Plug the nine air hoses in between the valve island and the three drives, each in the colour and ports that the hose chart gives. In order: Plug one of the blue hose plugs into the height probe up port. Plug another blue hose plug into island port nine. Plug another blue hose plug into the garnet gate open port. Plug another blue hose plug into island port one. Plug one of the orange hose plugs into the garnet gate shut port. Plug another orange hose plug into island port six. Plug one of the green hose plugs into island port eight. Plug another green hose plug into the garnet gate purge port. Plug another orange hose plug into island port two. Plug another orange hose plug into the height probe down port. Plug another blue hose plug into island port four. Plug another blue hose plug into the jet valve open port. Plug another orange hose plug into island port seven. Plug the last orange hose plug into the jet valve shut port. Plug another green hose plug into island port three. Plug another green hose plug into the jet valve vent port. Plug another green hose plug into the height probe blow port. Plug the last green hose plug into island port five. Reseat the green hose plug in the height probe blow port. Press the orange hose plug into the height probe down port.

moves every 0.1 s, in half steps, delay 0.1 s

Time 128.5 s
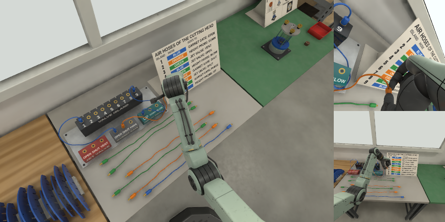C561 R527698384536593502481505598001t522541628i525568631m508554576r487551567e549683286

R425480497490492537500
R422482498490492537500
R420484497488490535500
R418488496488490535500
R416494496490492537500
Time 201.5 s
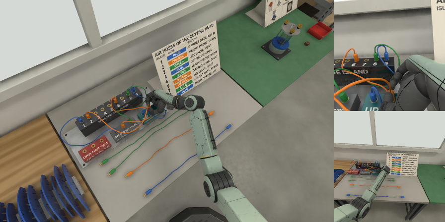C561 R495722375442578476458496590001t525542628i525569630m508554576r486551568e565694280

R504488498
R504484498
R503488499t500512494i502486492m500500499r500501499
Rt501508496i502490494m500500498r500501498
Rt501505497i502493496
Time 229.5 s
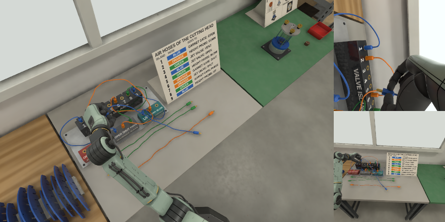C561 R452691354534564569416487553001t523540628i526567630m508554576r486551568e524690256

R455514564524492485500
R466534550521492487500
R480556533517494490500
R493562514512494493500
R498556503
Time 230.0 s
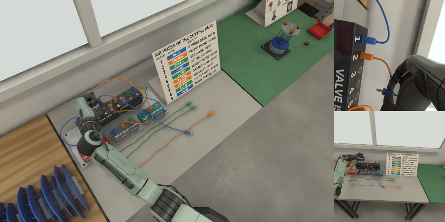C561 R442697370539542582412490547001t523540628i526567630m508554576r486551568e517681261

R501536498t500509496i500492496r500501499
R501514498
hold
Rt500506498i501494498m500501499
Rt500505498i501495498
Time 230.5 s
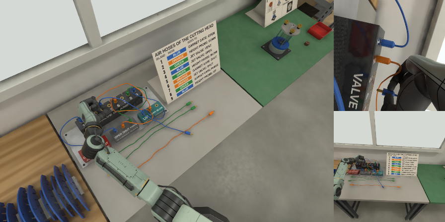C561 R441704370537540584411489545001t522540628i525567631m508554576r486552567e518682260

Rm500500501r500499501
hold
R500506500502500497500t500507498i501493497
R499514497504500493500m500500499
R498518496507500493500t501507497
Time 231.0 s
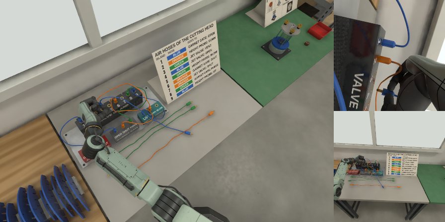C561 R441705370538539584411490545001t522540629i525567631m508554577r486551568e518682260

R498516499t501507497
R500512500t501509496i502491495
R500512500t501510495i502490494
R500516500t501512495i502489494
R501514503t502513494i503487493
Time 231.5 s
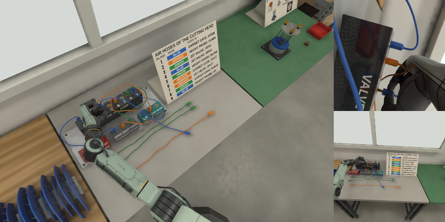C561 R441708370539536585411491544001t522541629i525567632m508554576r486551568e517682260

R501512503t502514494i503486492
R501510503t502515493i502485491
R502510501498500499500r500501499
hold
hold
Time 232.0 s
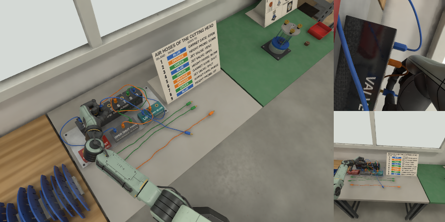C561 R441709370539536585411491545000t520541629i526566632m508554576r486552567e517682260

hold
R501502503
R501498503t504512494i502489493m500500502r500499502
R502494504t503505497i500498496m500499507r500497507
R504488505t502498499i498507498m500500509r500499508
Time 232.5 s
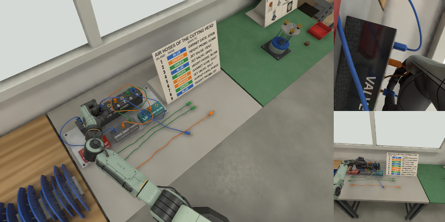C561 R441709370539536585411492545000t521541629i527566632m508554577r486552568e517682260

R506480506t502496500i497509499m500500507r500498510
R506476506i498509500m500500507
R506478506t500497501i499506501m500499505
R504482505t500499500i500502500m500499504
R501488503i500499500
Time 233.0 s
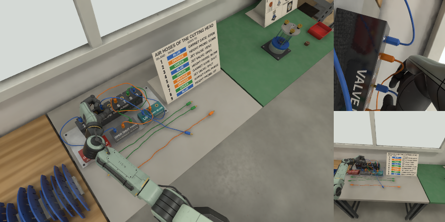C561 R442704372539536585411492544009t523537629i523577630m508553588r486549579e518682261

Ri500498500
Rt500501500
hold
Ri500499500
Rt500503500i501495500
R501502498
R501504498t500503500i501495500
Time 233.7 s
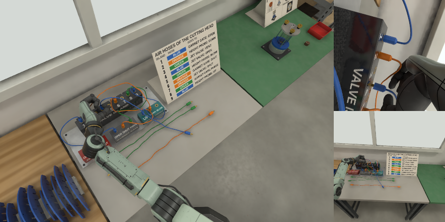C561 R442703372539536585411492544003t523539629i524572631m508552589r486549579e518682261

Rt499503500i500496500
R500502500
R500504500t500503500
Rt501500500
R501502498t501503498i501496498m500500499r500500499
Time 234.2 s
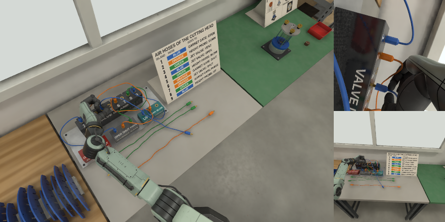C561 R442704372539536585411492545000t522543629i524568631m508552589r486549579e518682261

R501506498t501507496i502492496m500500496r500500496
R501512498t500505497i501494497
R501518498t500503499i500496499m500500496r500500496
R502522501t500503499i500496499m500500496r500500497
R502524501t501504499m500500496r500500497
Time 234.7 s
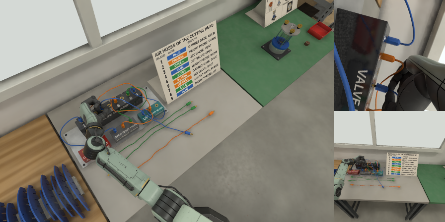C561 R442705371539536585411491544000t522545627i525565629m508552585r486549575e518682260

R502526501i501495498m500500496r500501497
R502524501m500500496r500501497
R502518501m500500496r500501497
R502508501t501502500i501496499m500500497r500501497
R501500498m500501497
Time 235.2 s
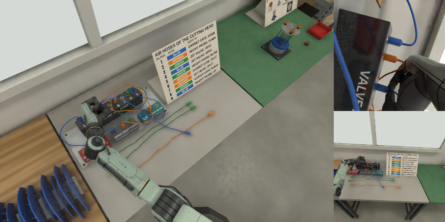C561 R442706372538537585411490544000t522546627i525565630m508552578r486550570e518682261

R501500498t501501500i501497499m500501499r500501499
R501500498i500497499m500501501r500500501
Rt500501500i500498500m500500503r500500502
Rm500499504r500499504
Rt500501500i500499500m500499505r500499504
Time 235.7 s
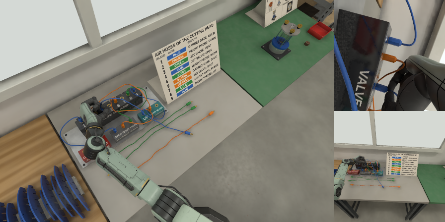C561 R442706371539536585411491545000t522545628i525565631m508553579r486551570e518682260

R500500500t500499500m500500502r500499504
R500498500t500497500i500503500m500499503r500499504
R499490497t500492502i499509500m500500506r500499505
R495474489t500491500i499512500r500499505
R490456479m499501506
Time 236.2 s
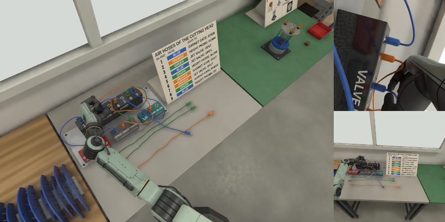C561 R442704371539536585411492545002t522540629i524571631m508552586r487549577e518682260

R491434474500504500500i499505500
R498424470499510502500
R526428462499516502500
R552444451499518502500
R567458444498520503500
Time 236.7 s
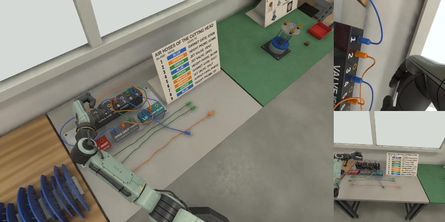C561 R445687362545537581415491551011t522535629i523578631m507553590r487548579e516683257

R572468443498524503500
R574476441499526502500
R576484440499526502500
R580492446498528503500
R582498449498530503500
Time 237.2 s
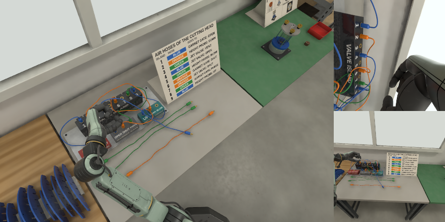C561 R466680345558541570427489567011t522535629i523578631m507553590r487548579e522693249

R584502451498530503500
R587508453498530503500
R590518459496532502500
R592528471496532502500
R591538487498532503500
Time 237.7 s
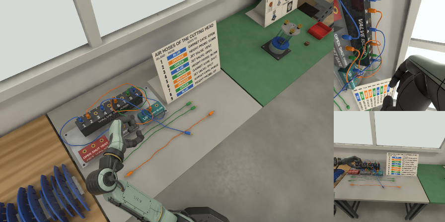C561 R490683332573546551448488584011t522535629i523578631m507553590r487548579e529700243

R591544501497532505500
R589546512497532505500
R588548520496530502500
R586552527496528502500
R584554533498528503500
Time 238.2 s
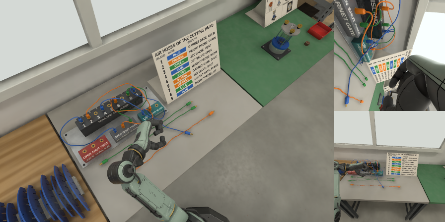C561 R516695333582550528474489596011t522535629i523578631m507553590r487548579e539705243

R583554534498526503500
R580556535498524503500
R578558538499524504500
R573558542499522504500
R562556544498518503500
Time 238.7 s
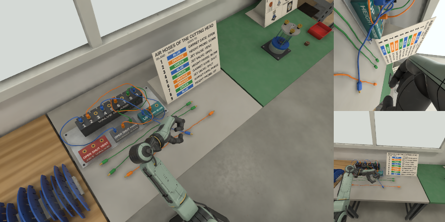C561 R538711342584554506499490600011t522535629i523578631m507553590r487548579e548707248

R549554542498514503500
R534554532501512503500
R521554519501508503500
R509550508499504502500
R502540501
